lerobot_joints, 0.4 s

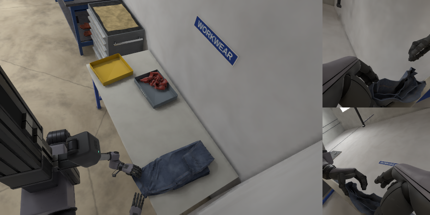R joints 2 11 64 120 -74 -118, 416 -92 817, 41 79 -47, 22 41 88, 96, tips 15 -9 124, 26 102 126, 5 102 125, -16 102 122, -38 96 106. L joints 0 4 62 134 -58 -135, 469 61 825, 70 -60 -39, -30 24 -92, 39, tips 15 -18 124, 23 -72 125, 5 -73 125, -13 -70 121, -33 -71 109. Torso joints 538. Base. Camera 273 -341 2415, 29 51 -81, 94 -29 16
{"right_j1.pos": 1.9, "right_j2.pos": 10.6, "right_j3.pos": 63.7, "right_j4.pos": 119.7, "right_j5.pos": -73.9, "right_j6.pos": -118.2, "right_grip.pos": 100, "right_thumb_x.pos": 14.9, "right_thumb_y.pos": -8.8, "right_thumb_z.pos": 124.0, "right_index_x.pos": 25.5, "right_index_y.pos": 101.8, "right_index_z.pos": 125.7, "right_middle_x.pos": 5.0, "right_middle_y.pos": 101.7, "right_middle_z.pos": 125.0, "right_ring_x.pos": -15.7, "right_ring_y.pos": 102.0, "right_ring_z.pos": 121.7, "right_little_x.pos": -38.3, "right_little_y.pos": 95.7, "right_little_z.pos": 106.4, "left_j1.pos": 0.2, "left_j2.pos": 3.6, "left_j3.pos": 62.3, "left_j4.pos": 134.2, "left_j5.pos": -58.2, "left_j6.pos": -134.7, "left_grip.pos": 41, "left_thumb_x.pos": 15.3, "left_thumb_y.pos": -17.9, "left_thumb_z.pos": 124.5, "left_index_x.pos": 22.7, "left_index_y.pos": -71.7, "left_index_z.pos": 125.5, "left_middle_x.pos": 5.0, "left_middle_y.pos": -72.8, "left_middle_z.pos": 125.4, "left_ring_x.pos": -12.8, "left_ring_y.pos": -69.6, "left_ring_z.pos": 121.3, "left_little_x.pos": -33.2, "left_little_y.pos": -71.3, "left_little_z.pos": 109.0, "t1.pos": 537.6, "forward.pos": 0.0, "left.pos": 0.0, "turn_left.pos": 0.0}

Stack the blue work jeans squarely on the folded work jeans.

{"right_j1.pos": 1.9, "right_j2.pos": 10.6, "right_j3.pos": 63.7, "right_j4.pos": 119.7, "right_j5.pos": -73.9, "right_j6.pos": -118.2, "right_grip.pos": 100, "right_thumb_x.pos": 15.0, "right_thumb_y.pos": -8.7, "right_thumb_z.pos": 124.0, "right_index_x.pos": 25.0, "right_index_y.pos": 101.4, "right_index_z.pos": 125.3, "right_middle_x.pos": 5.0, "right_middle_y.pos": 101.9, "right_middle_z.pos": 125.0, "right_ring_x.pos": -15.9, "right_ring_y.pos": 102.2, "right_ring_z.pos": 121.7, "right_little_x.pos": -39.3, "right_little_y.pos": 98.9, "right_little_z.pos": 104.4, "left_j1.pos": 0.3, "left_j2.pos": 3.7, "left_j3.pos": 62.2, "left_j4.pos": 134.3, "left_j5.pos": -58.4, "left_j6.pos": -134.9, "left_grip.pos": 26, "left_thumb_x.pos": 15.3, "left_thumb_y.pos": -25.4, "left_thumb_z.pos": 124.5, "left_index_x.pos": 21.4, "left_index_y.pos": -63.0, "left_index_z.pos": 125.5, "left_middle_x.pos": 5.0, "left_middle_y.pos": -64.6, "left_middle_z.pos": 125.4, "left_ring_x.pos": -12.6, "left_ring_y.pos": -63.1, "left_ring_z.pos": 121.3, "left_little_x.pos": -31.5, "left_little_y.pos": -64.1, "left_little_z.pos": 109.1, "t1.pos": 537.5, "forward.pos": -0.2, "left.pos": 0.0, "turn_left.pos": 0.0}
